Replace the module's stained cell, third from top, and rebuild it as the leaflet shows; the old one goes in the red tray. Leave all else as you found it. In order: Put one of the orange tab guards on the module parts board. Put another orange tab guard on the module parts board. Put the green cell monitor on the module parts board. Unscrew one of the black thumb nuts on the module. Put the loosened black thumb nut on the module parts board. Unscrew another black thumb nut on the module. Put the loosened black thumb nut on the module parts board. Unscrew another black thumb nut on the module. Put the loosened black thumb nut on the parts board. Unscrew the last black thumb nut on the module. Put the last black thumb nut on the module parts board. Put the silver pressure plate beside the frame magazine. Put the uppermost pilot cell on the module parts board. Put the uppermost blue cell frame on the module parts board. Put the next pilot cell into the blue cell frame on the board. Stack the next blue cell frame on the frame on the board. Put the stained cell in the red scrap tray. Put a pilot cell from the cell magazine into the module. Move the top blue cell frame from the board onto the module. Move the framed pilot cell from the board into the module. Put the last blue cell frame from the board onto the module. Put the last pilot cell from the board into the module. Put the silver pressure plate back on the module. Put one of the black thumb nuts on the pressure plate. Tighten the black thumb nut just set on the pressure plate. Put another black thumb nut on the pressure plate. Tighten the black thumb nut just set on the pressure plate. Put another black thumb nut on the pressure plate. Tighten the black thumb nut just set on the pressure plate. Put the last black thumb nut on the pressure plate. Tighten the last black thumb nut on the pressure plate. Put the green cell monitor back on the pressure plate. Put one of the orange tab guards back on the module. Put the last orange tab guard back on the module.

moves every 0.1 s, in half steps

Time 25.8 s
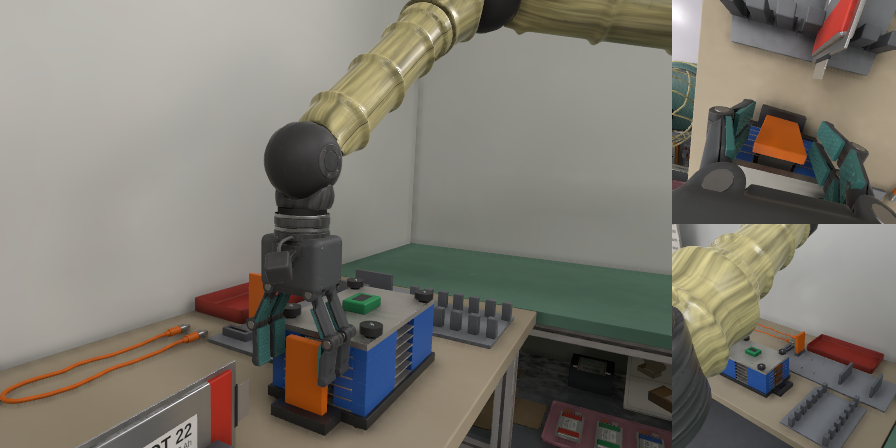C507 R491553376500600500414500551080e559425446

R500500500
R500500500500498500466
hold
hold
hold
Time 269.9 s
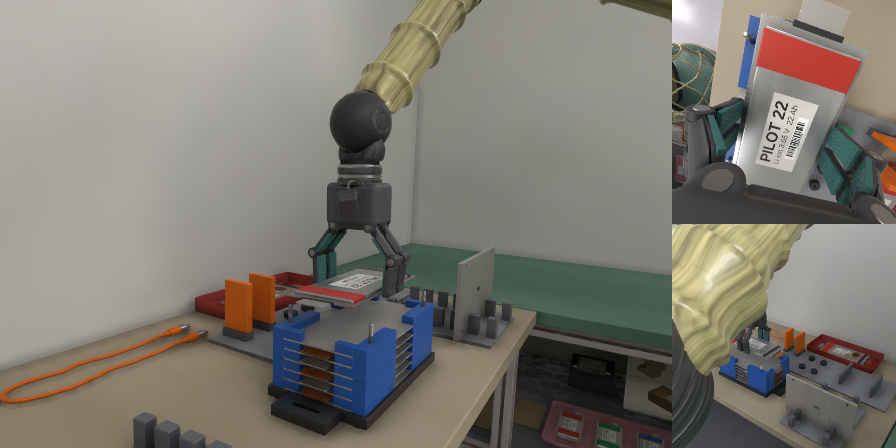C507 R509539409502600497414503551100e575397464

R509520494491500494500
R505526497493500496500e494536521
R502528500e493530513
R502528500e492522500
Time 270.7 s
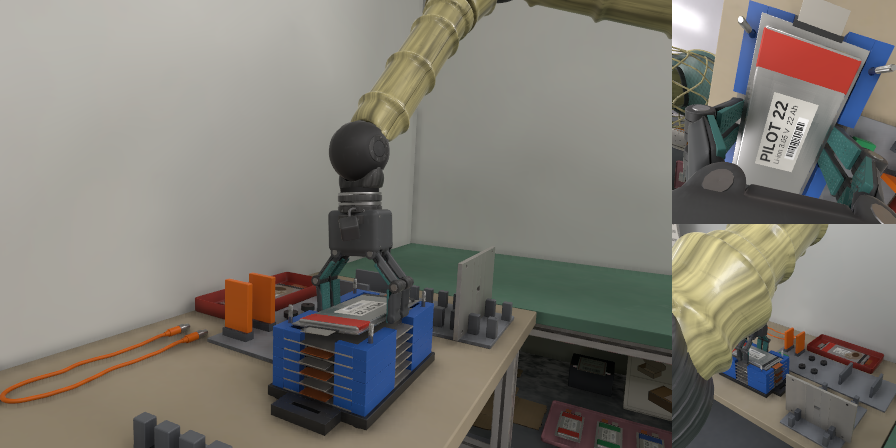C507 R511548408505600492414508551100e573406468

R503500505505500497500
R500502500509500496500
R496502501
R494500501
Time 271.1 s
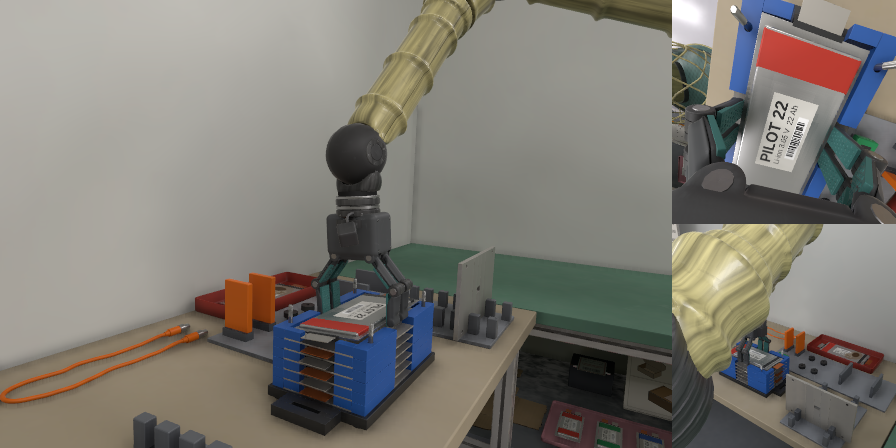C507 R510549409507600496414508551100e571406465

R496502501503500505500
R500504500506500509500
R500504498506500509500
R502502498
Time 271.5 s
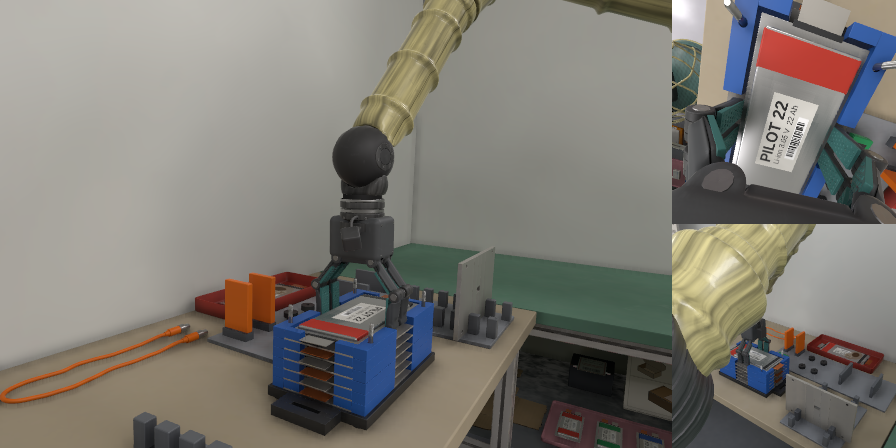C507 R510550409502600499414502551100e571403460

R502500498502500500500
R502500500
hold
hold
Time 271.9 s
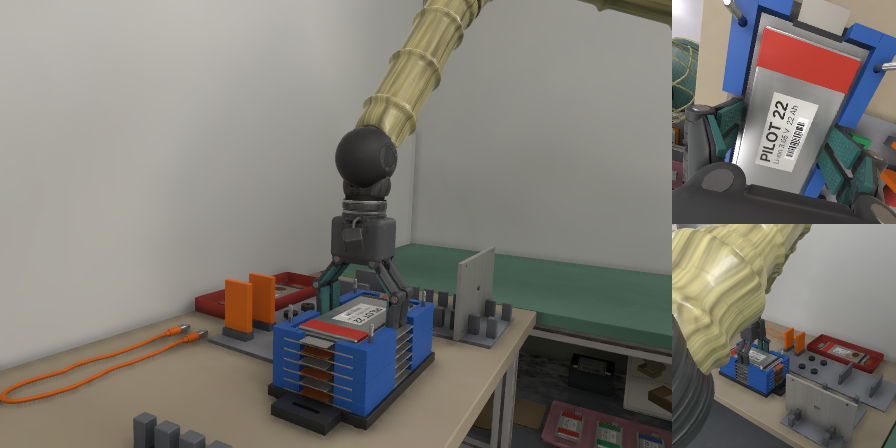C507 R510551409500600500414500551100e571402459

R502502500500500500512
hold
hold
hold
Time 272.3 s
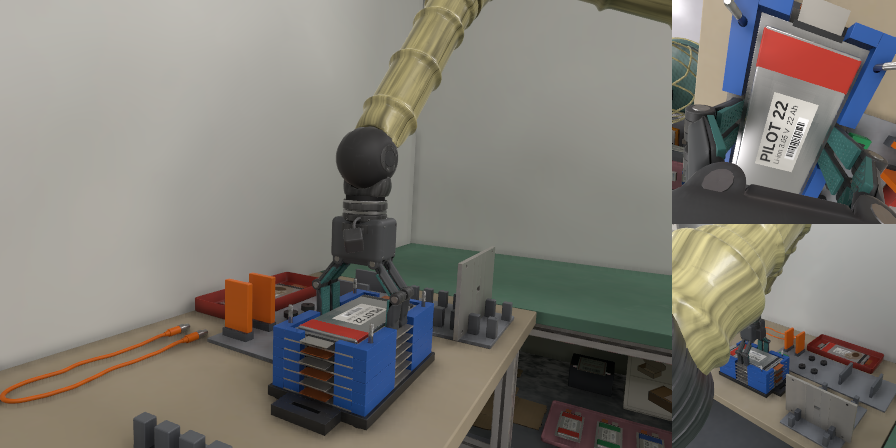C507 R510551409500600500414500551100e571402459

hold
hold
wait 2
R500498498
R500488498
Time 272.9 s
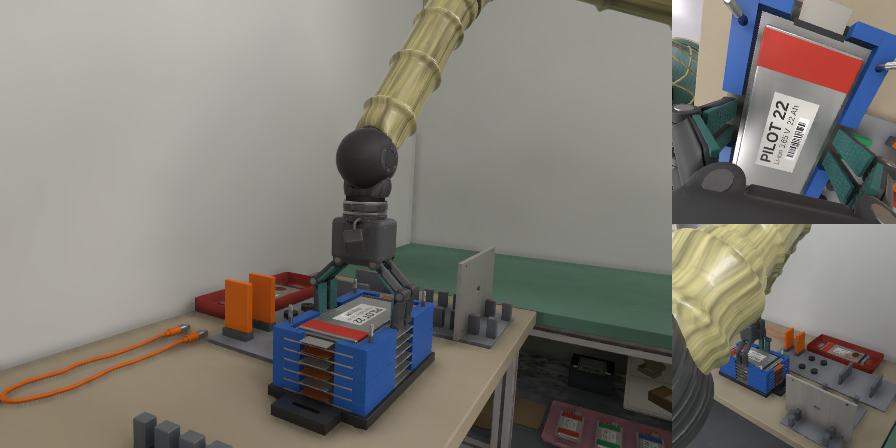C507 R511551409500600500414500551112e571402459

R500476500
R500462500
R502454500e517476516
R505460505
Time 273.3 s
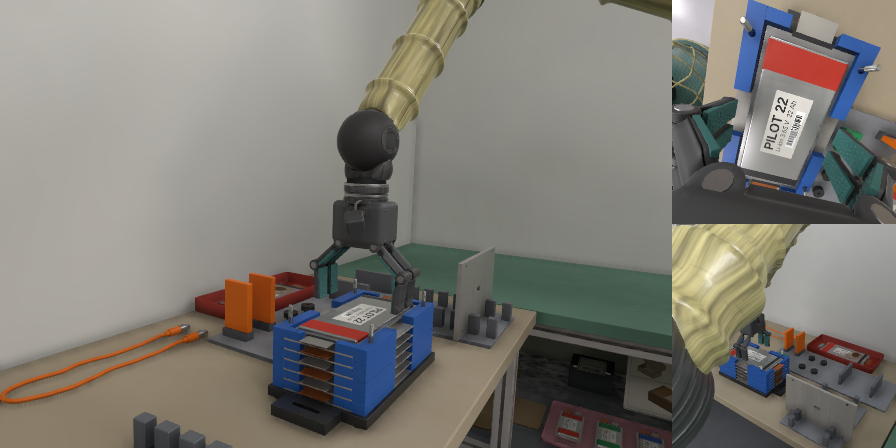C507 R511543409500600500414500551112e573397461

R514472513500500498463
R527474526
R541470541
R558468557500502500500
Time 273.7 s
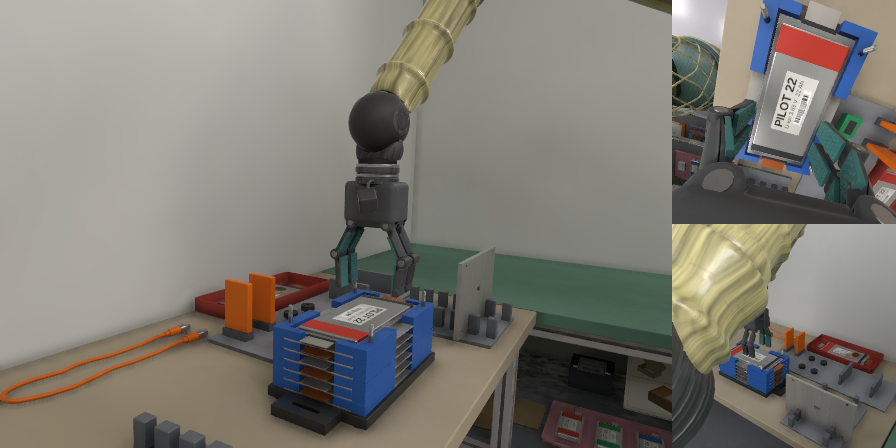C507 R516537414500600500414500551074e579391466

R568466567e558456557
R571466572
R573470574
R573472572
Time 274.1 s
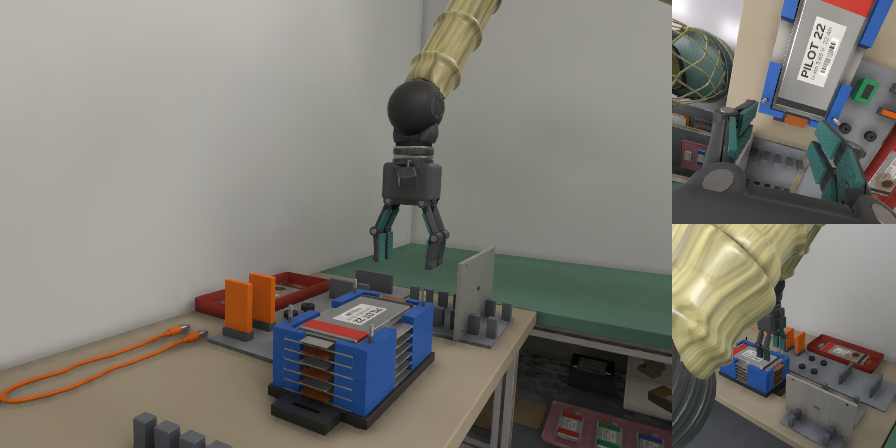C507 R529531428499600500414499551075e593381478

R573474570500502498500e570470559
R575478572
R577486575
R574490576
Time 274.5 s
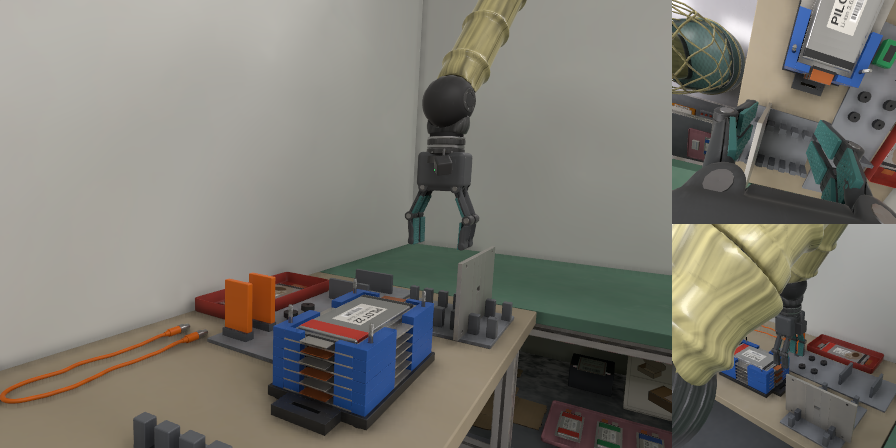C507 R548526446499600500415500552075e609374490

R573492574e575488554
R570494569e571492551
R563496562500502498500e563492539
R549496549e551494529
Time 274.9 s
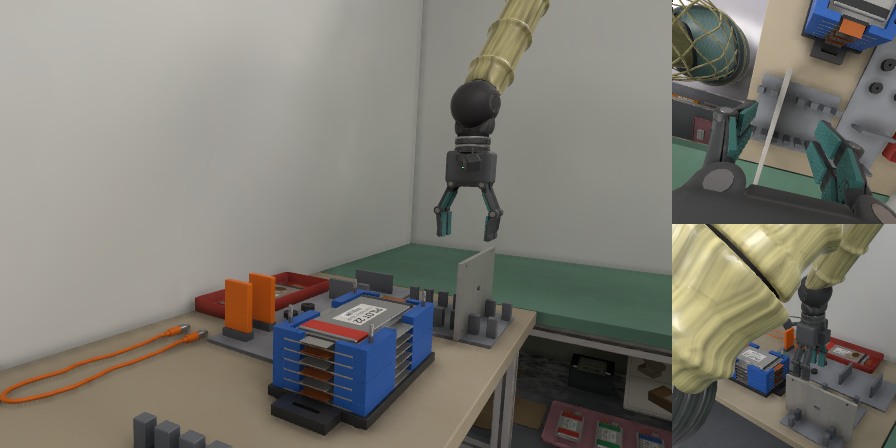C507 R561524460500600500415500552075e625371501

R538498536e540498523
R526498524e526498513
R515498515e513498505
R507498507502500498500e506500501
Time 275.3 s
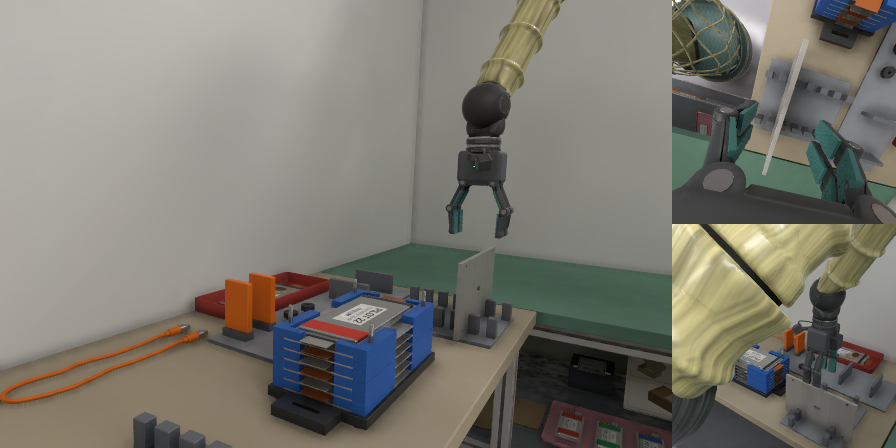C507 R569524468500600500415500553075e632371505

Re500502500
hold
R498500500
hold
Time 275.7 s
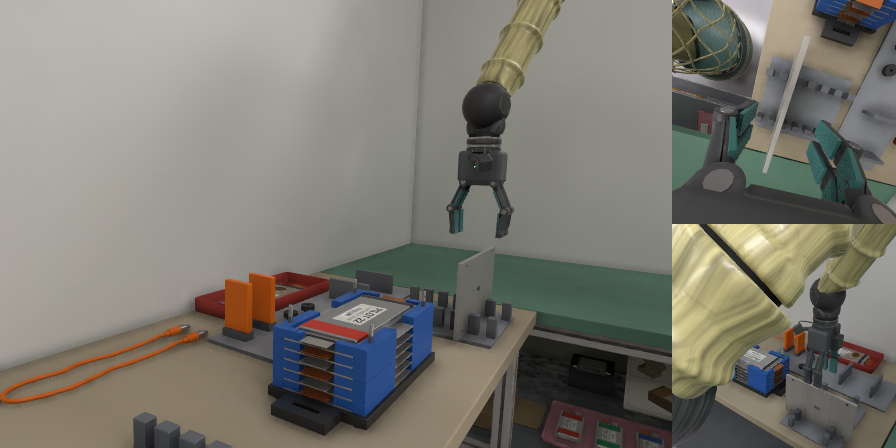C507 R569524468501600501415500553075e632371505

R500500500
hold
hold
R500508498
R500518498
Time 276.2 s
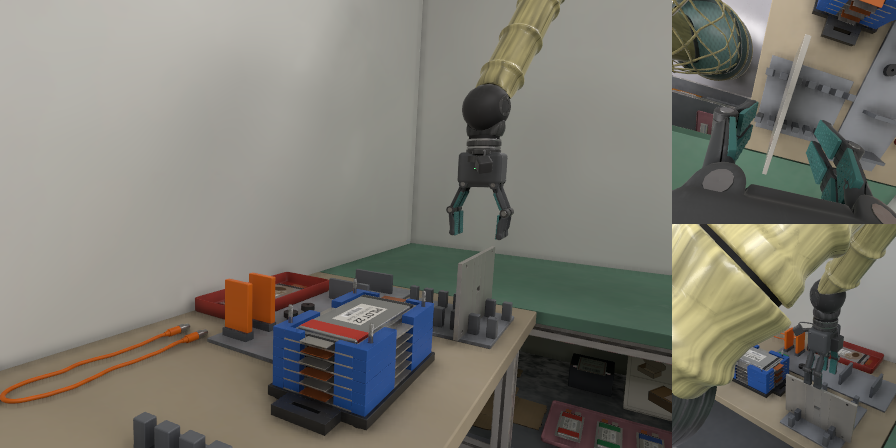C507 R569525468500600501415500553075e631371505

R500534498
R500544498
R500546498
R502540500
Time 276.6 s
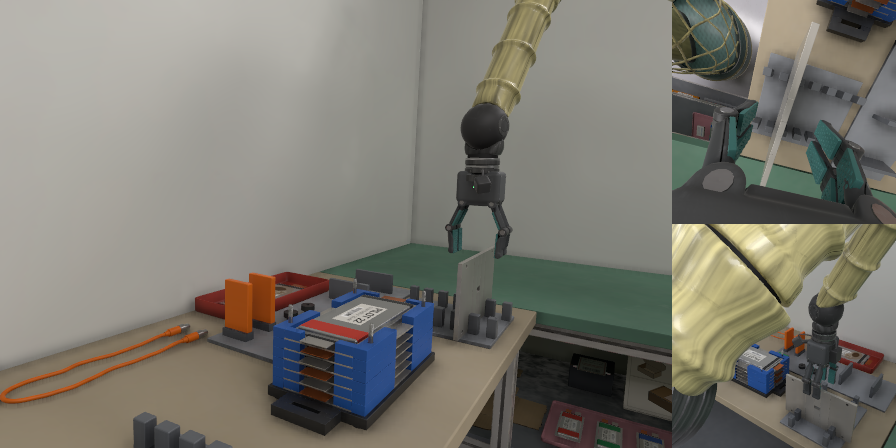C507 R569535468501600501415500553075e623375503

R502528500e481516502
R502516498e491512504
R500506498e496504501
R500502498e498500500
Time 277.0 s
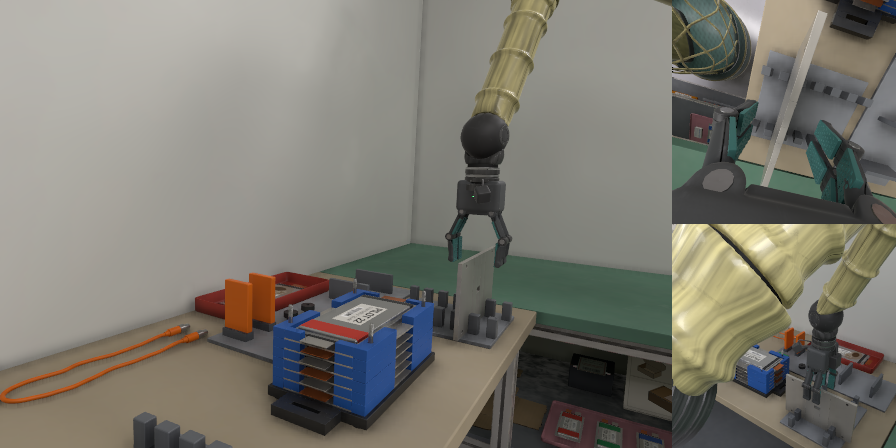C507 R569538468500600501415500553075e620377503

hold
R500500500500500500460
R500500500500500500460
R500500500500500500460
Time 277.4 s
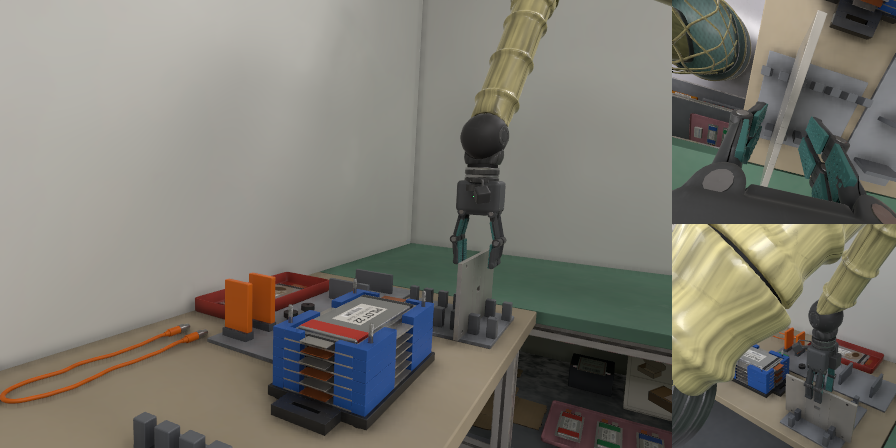C507 R569538468500600500415500553041e620378503

R500498498500500500460
R500498498500500500468
hold
hold
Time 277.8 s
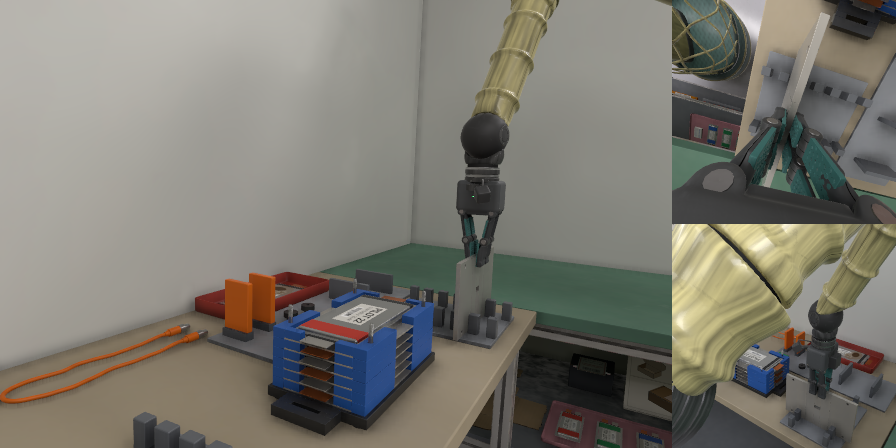C507 R569538468500600500415500553008e620377503

hold
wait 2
R500488500
R500476500
R500458498
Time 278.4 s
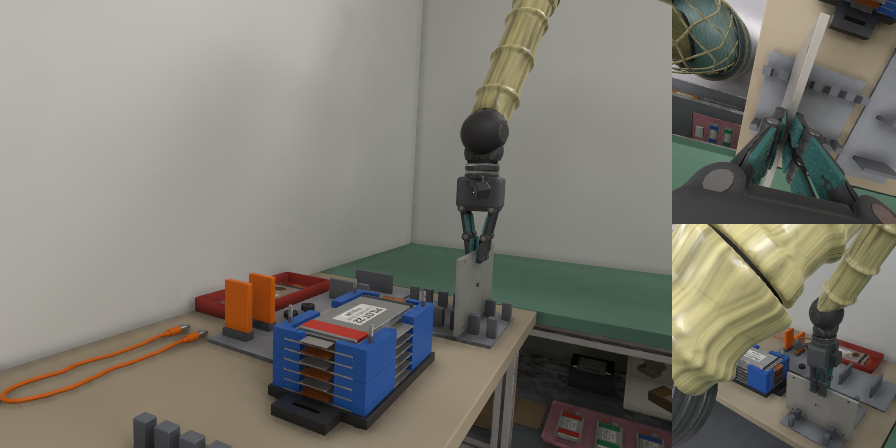C507 R569535468501600500415501553008e622376504

R499446496
R496438491503502505500
R487440483508502510500e517452465
R480440469516502513500
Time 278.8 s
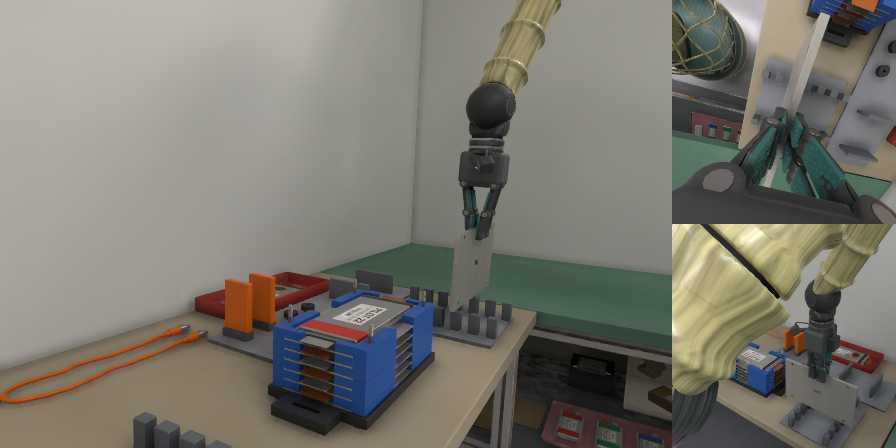C507 R568523466495600505416494554008e628368500

R472438456519502518500e478424398
R468436448522502521500e477430393
R466438446526502524500e477440391
R466446446525502526500e476454397
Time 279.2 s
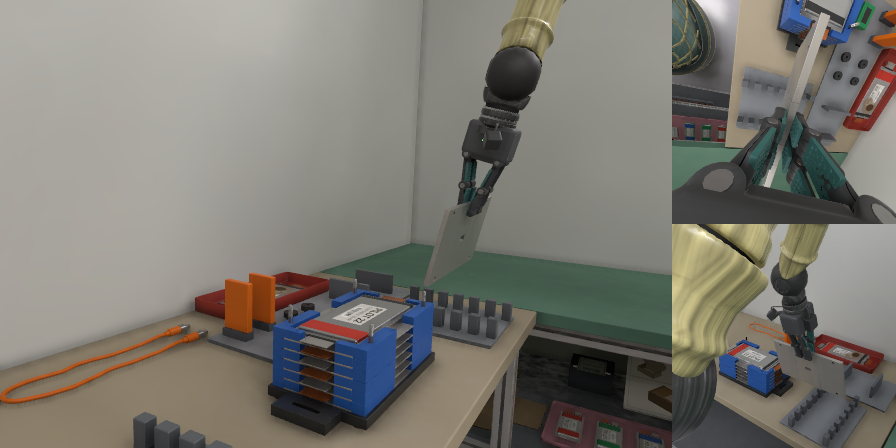C507 R561512456481596520419473552008e623352476

R468456447525502526500e471470410
R466466446526504524500e460486418
R464480446526504524500e446504424
R464496446525502526500e432520425
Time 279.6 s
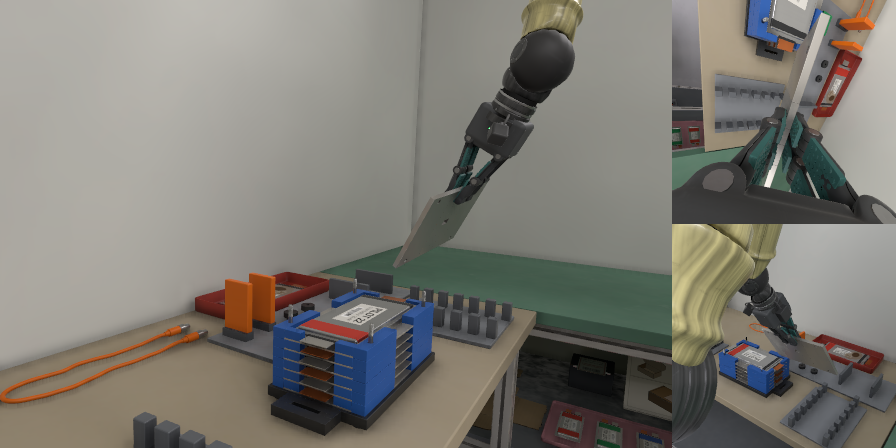C507 R553505443462583542430445545008e613348458

R466510446523500527500e420534422
R466522446521498529500e412546419
R465528444521496529500e407558414
R467532444521496529500e408568410
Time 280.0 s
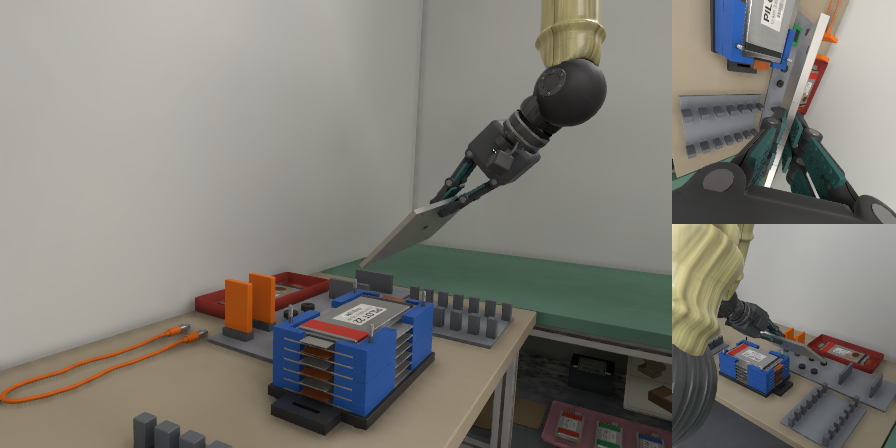C507 R545510431445565553444425534008e595358440

R466536446518494530500e411582415
R466540446518492532500e412594429
R466542446518492532500e418600422
R466544446518492532500e423608425
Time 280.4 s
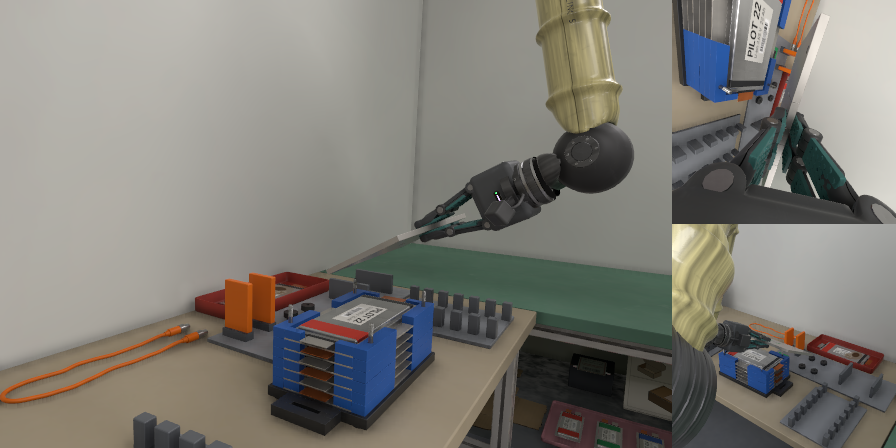C507 R537520419429543556462410521008e576377423

R466544446518492532500e430618451
R466546446518492532500e437622446
R467548450516492530500e446624452
R473546454515492528500e457620469
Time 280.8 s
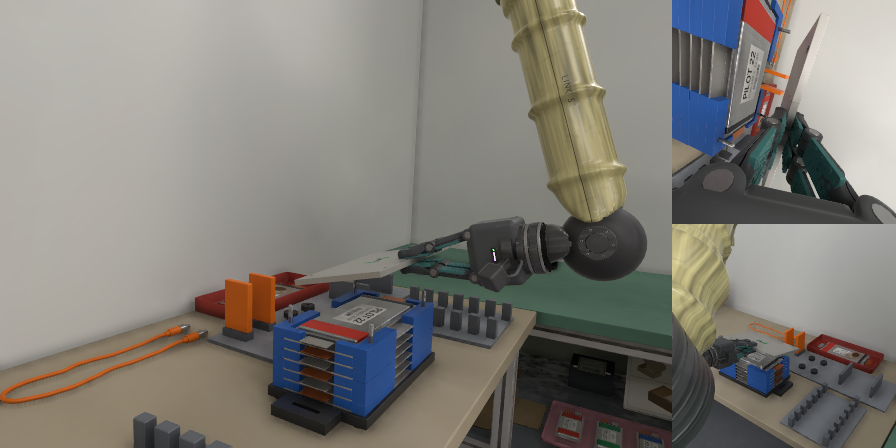C507 R529530407418519554483402509008e562402411

R477542461513492525500e469604463
R480532469512494521500e481580455
R484522476511496517500
R491514484508498512500
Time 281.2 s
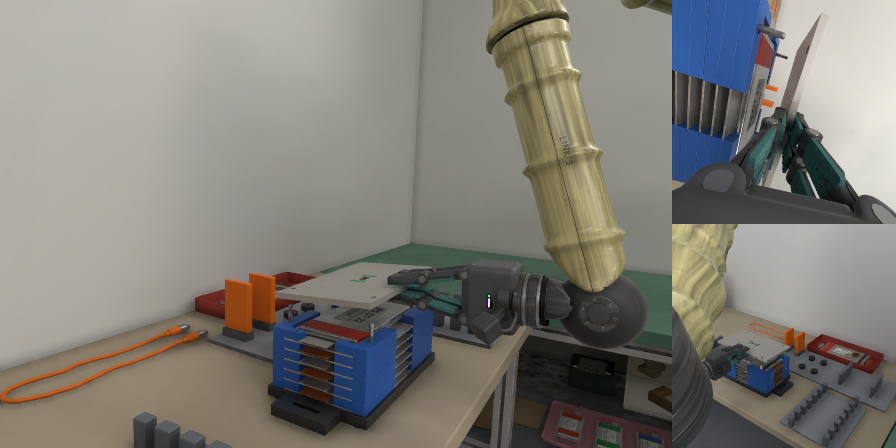C507 R525537400414504551497400502008e558419403

R496508491504500509500
hold
hold
R500496500
hold
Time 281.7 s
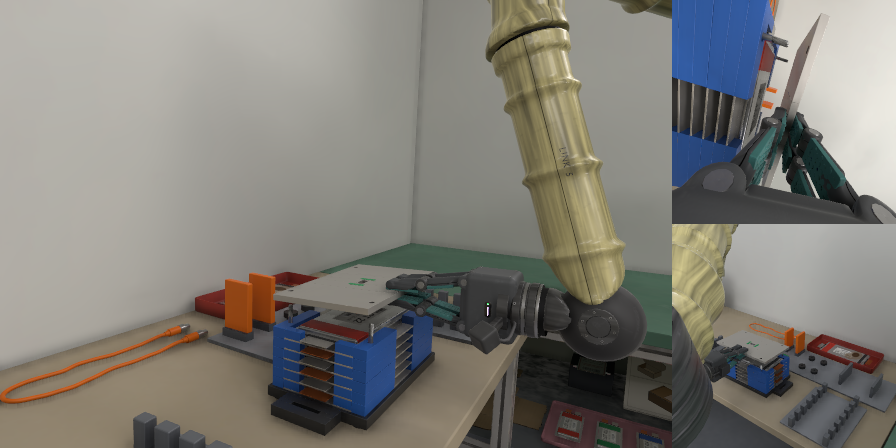C507 R525538399414502552498400501008e557422401

hold
hold
hold
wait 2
R500504500505498505500
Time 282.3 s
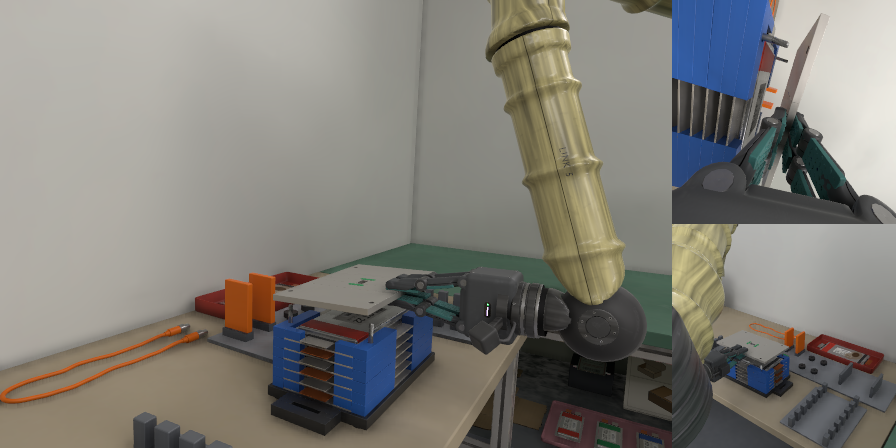C507 R525538399414502551498400501008e557422401

R502514500505498507500
R502518498505500507500
R500520500
R500516502
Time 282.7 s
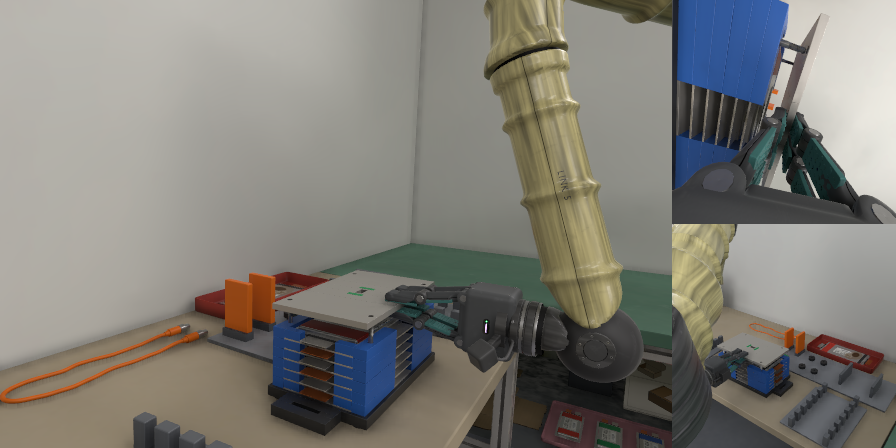C507 R525542399414499551501400499008e556428399

R502514500
hold
hold
hold
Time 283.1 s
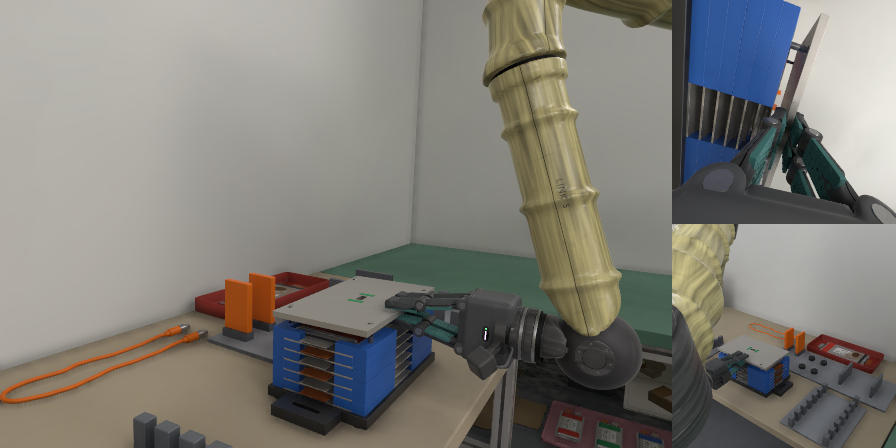C507 R525544399414499551501400499008e556430399

hold
R500496500503500505500
hold
R502500500
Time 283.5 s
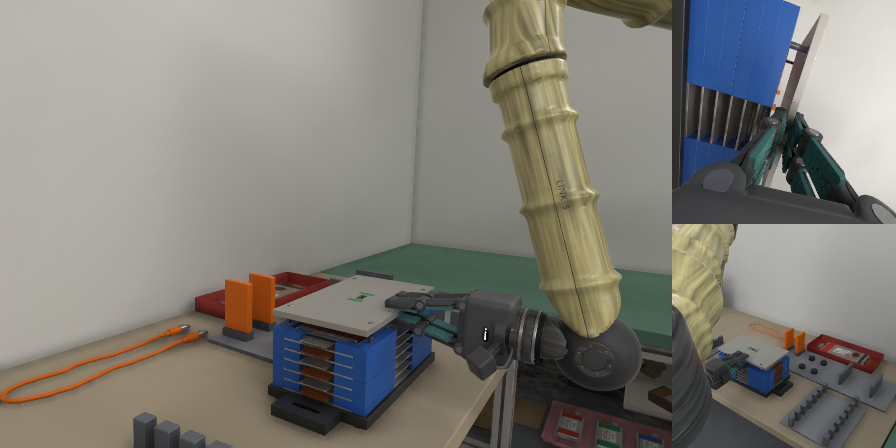C507 R525544399414498551501400499008e556430399

R504504503
R502506502e497510505
R496502499
R496500497
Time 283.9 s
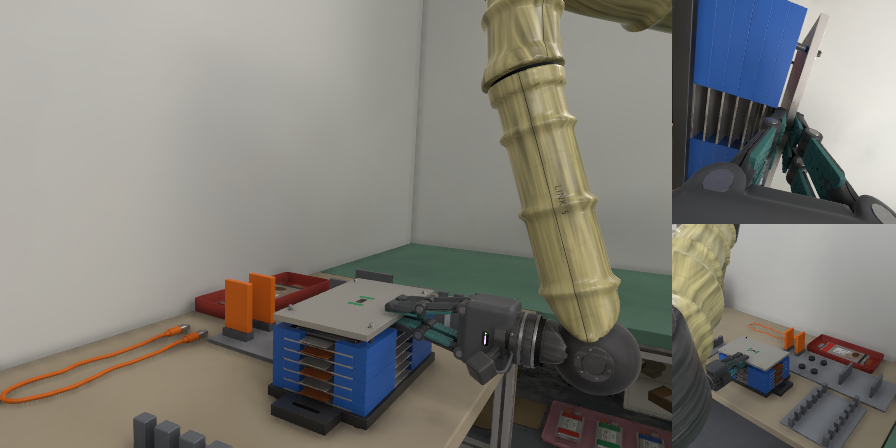C507 R525546399414498551501400499008e556432399

R497498495
R501500496
R503500496
R504500499
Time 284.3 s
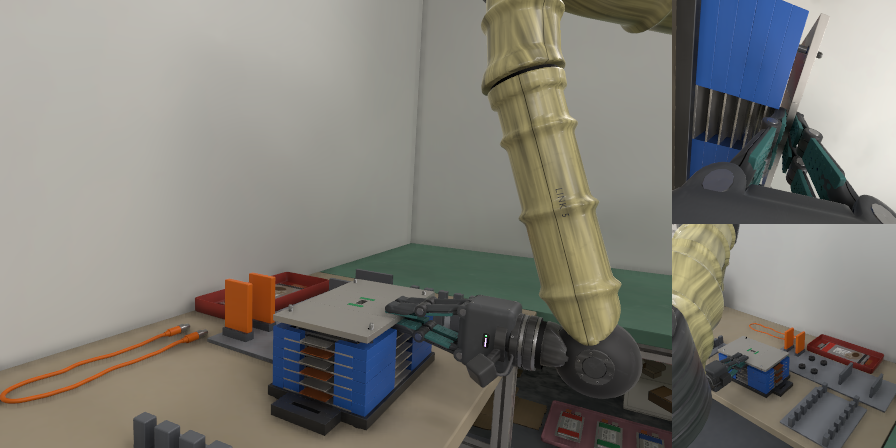C507 R525546399414498551502400499008e556432399

R502498502
R499498504
R495498503
R496498499
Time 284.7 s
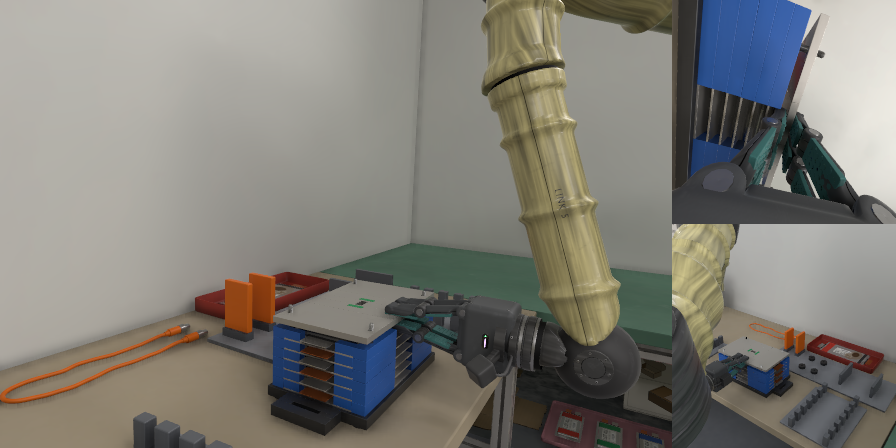C507 R525547399414498551501400499008e556432399

R497498495
R499500496
R500500498
R500498500
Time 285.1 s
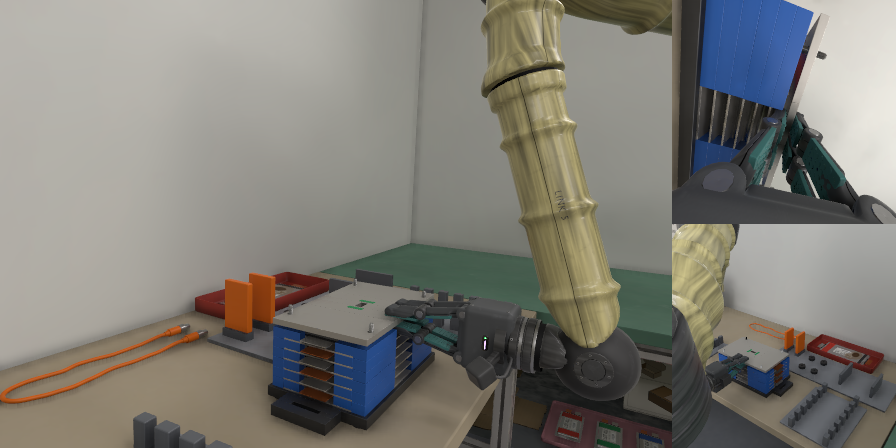C507 R525547399414498551501400499008e556433399

hold
hold
R500494500500498500510
R498492500498498498507
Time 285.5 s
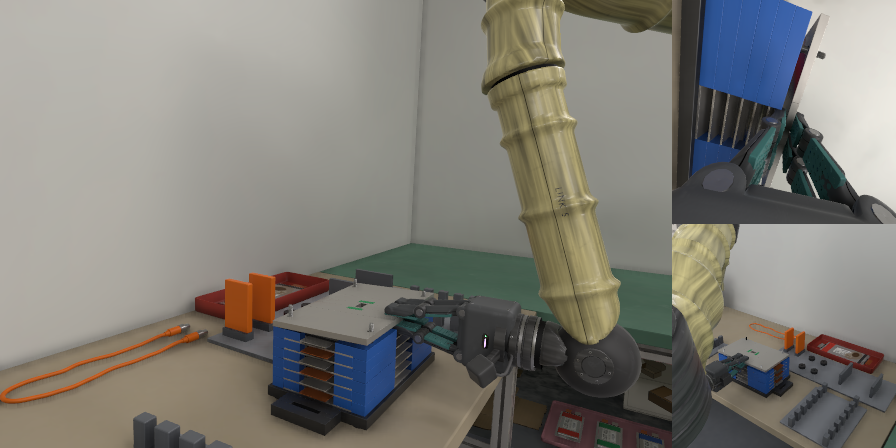C507 R525546399414500551500400500015e556432399

hold
hold
R505500497500500500500
R511498494500500498500
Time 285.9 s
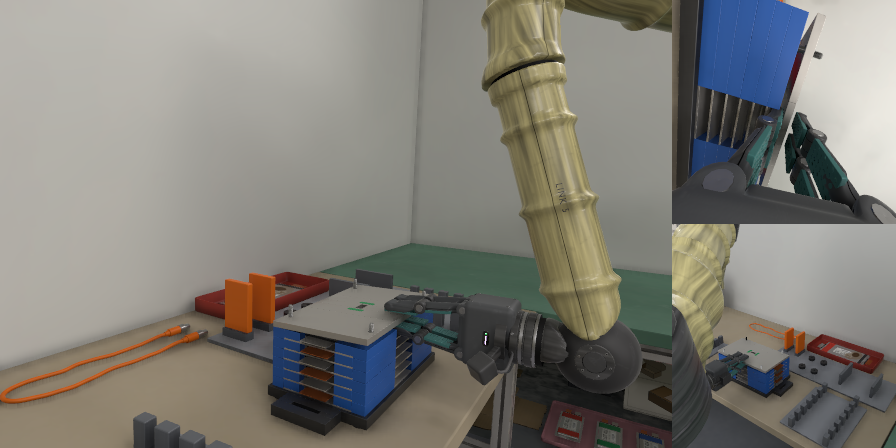C507 R525546399414501551499400500016e556431399

R516498493499500496500
R514498491496500491500
R509498494489500482500e502466529
R504496499485500474500e505450546
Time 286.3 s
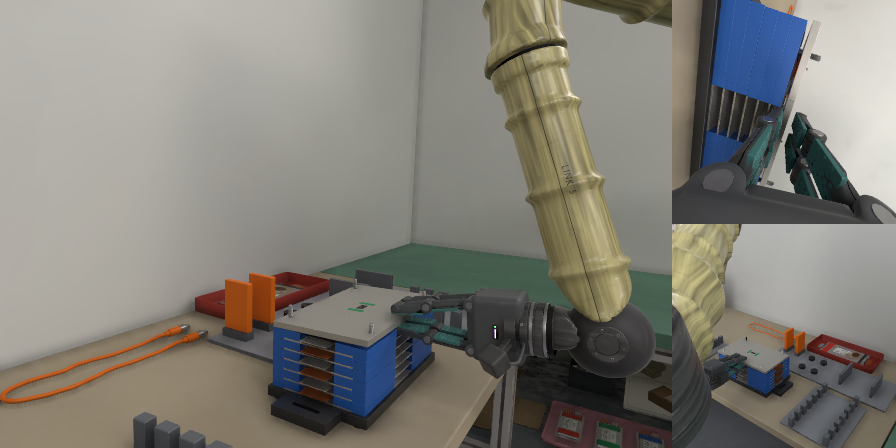C507 R527546398414513550489401506016e556427402

R502498500485500474500
R502498500487500475500
R502500498489500482500
R502502498492500488500
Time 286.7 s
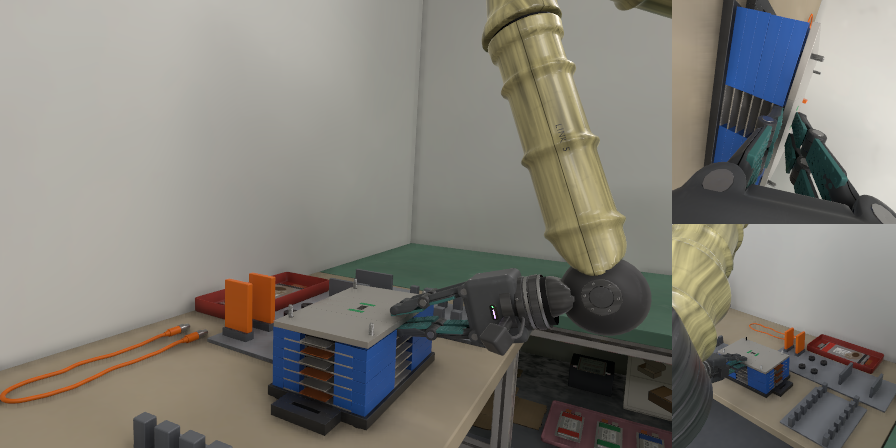C507 R527547397418530548474405515016e557418410

R507502497497500493500
R511498494
R514498491
R514496491
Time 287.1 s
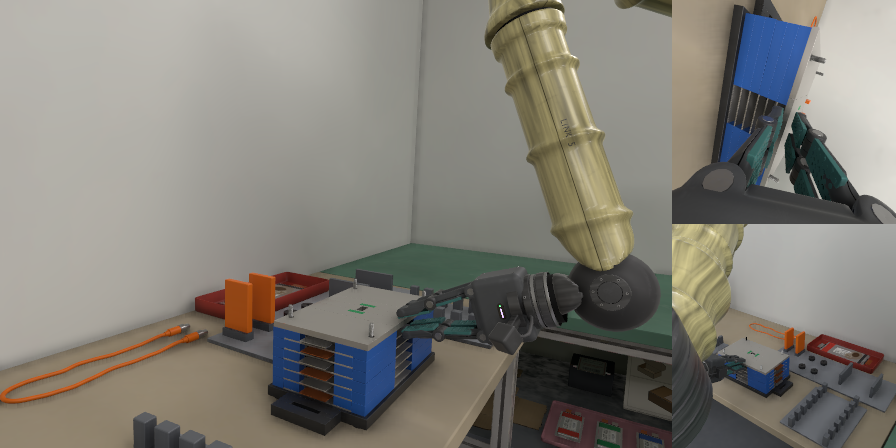C507 R530546396418532548472405516015e558417411

hold
hold
R500500500
hold
R500498498
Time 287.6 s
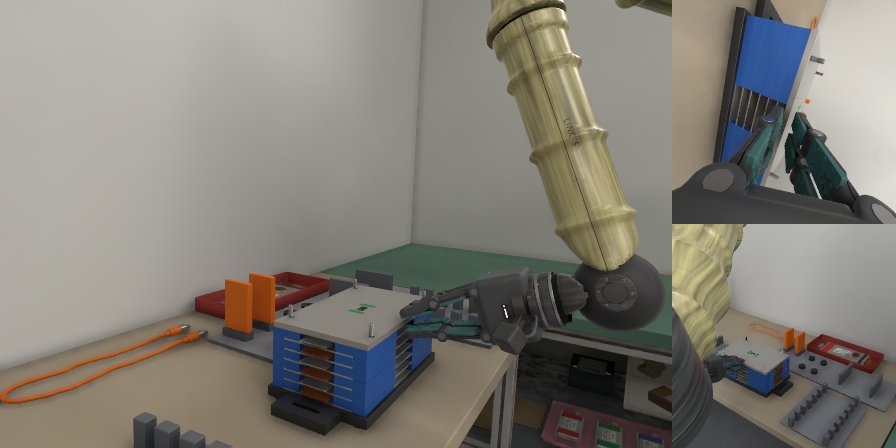C507 R530546396418532548472405516015e558417410

R500488500501500504500
R502474502505500507500e503492496
R499454504506500509500e506474499
R496438507504500509500
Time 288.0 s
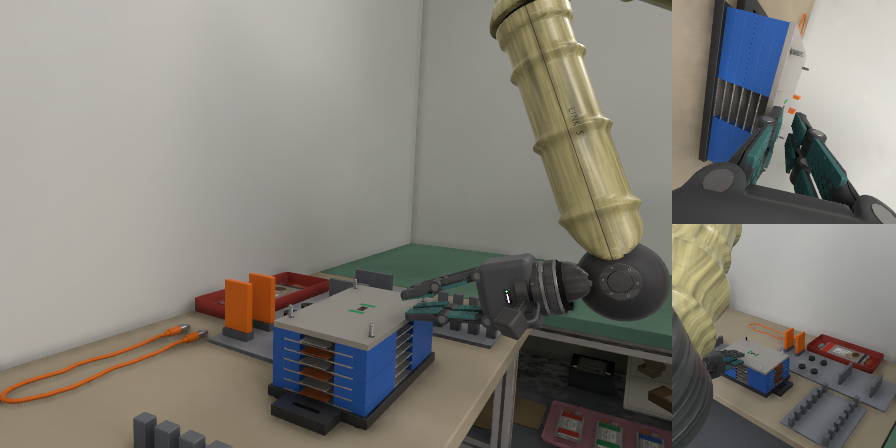C507 R530539396417526549477404513015e559414410

R491438513500500502500
R485444522497502493525
R472458537491502484500
R461474553485500474500e536428601
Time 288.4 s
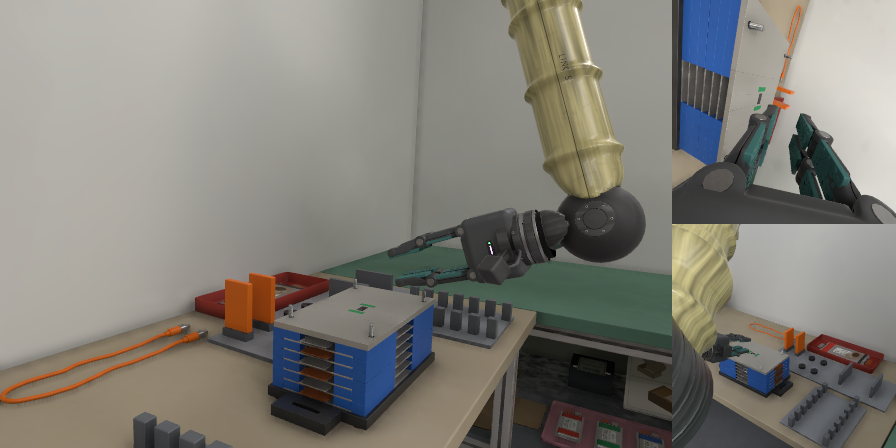C507 R525528403419535548470406517038e564399417

R449488571478500467500e545432630
R440494584475502462500e553436639
R435498587474502458500
R436500585474500458500
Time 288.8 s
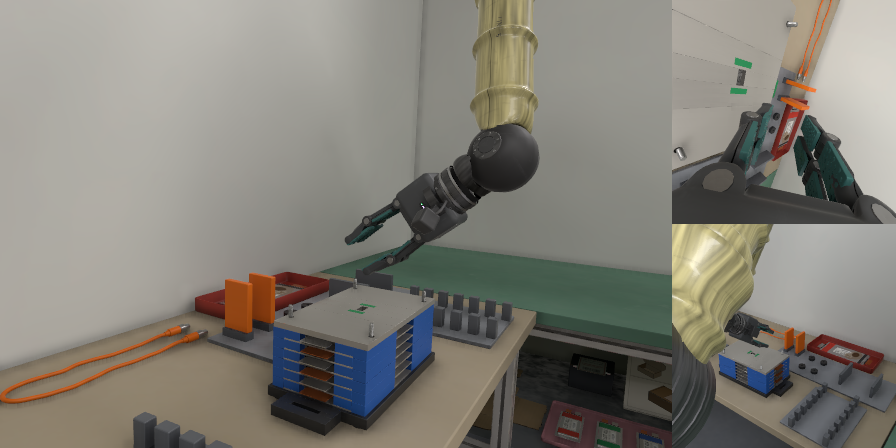C507 R512527421434564540445423533040e574385445

R438502583474500458500
R438502583473500460500
R444504572477500465500e525488538
R453506560479500471500e511502527
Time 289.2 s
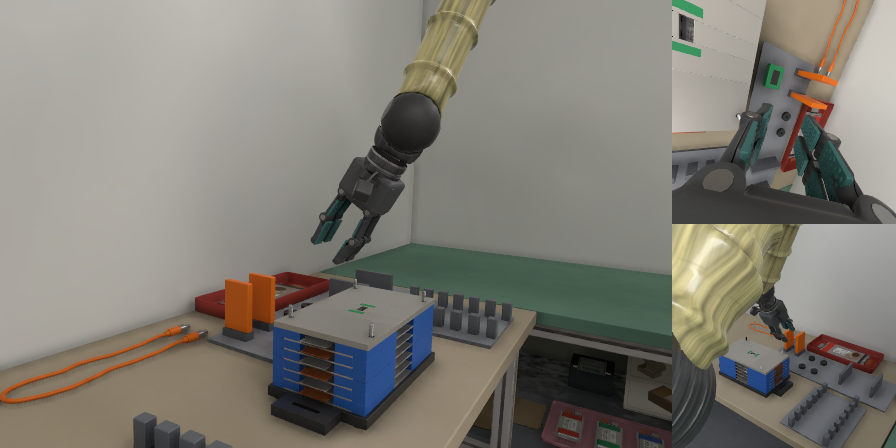C507 R500528436454584529428446544040e582380459

R456510554483500474500e504522542
R456520556483500474500e500554571
R455534558483500472500e497584593
R457550559483500472500e493608594
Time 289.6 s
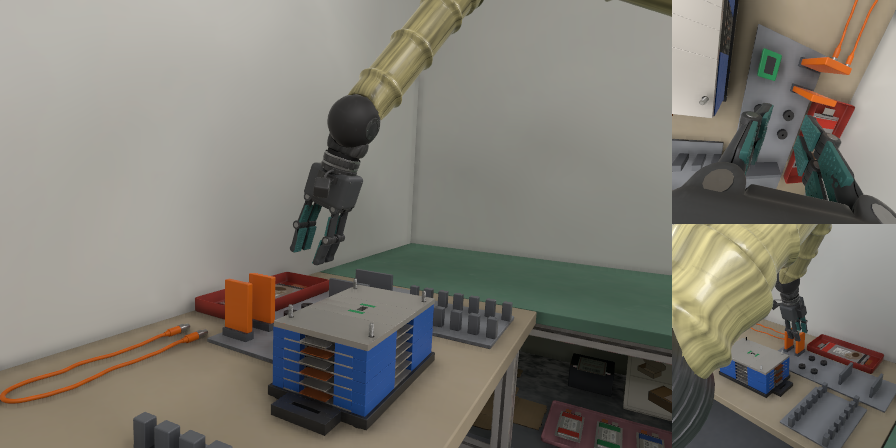C507 R490532448472595517420467550040e582391473

R458566557483500474500e488622579
R464572548486500477500e483622554
R469570541488500479500
R475560534491500486500
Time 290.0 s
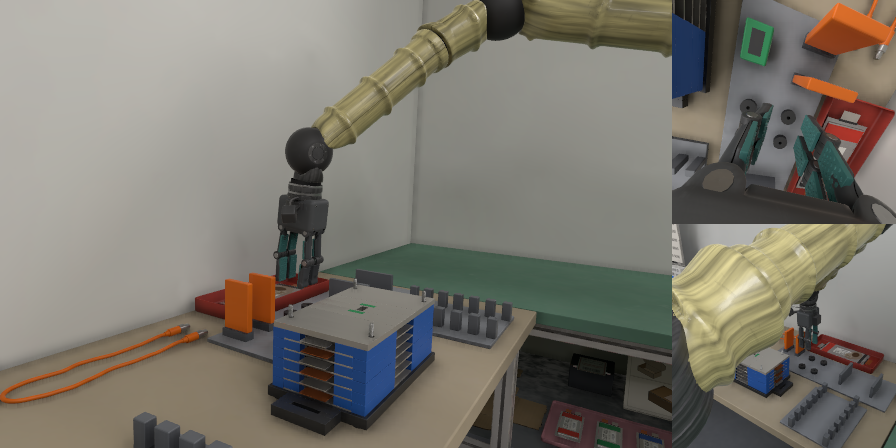C507 R481549461493600505415491553040e579418485

R480550527492500490500
R486534518495500493500
R492520511497500495500
R495510505
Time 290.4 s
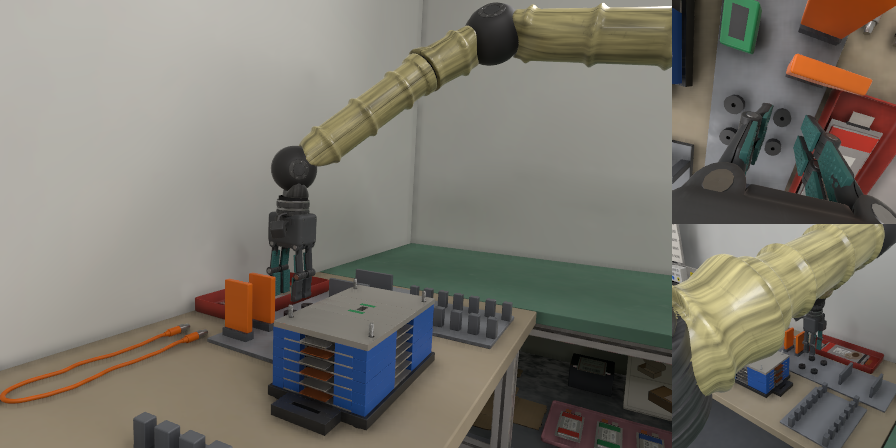C507 R478556465498600501415498553040e576430486

hold
hold
hold
hold
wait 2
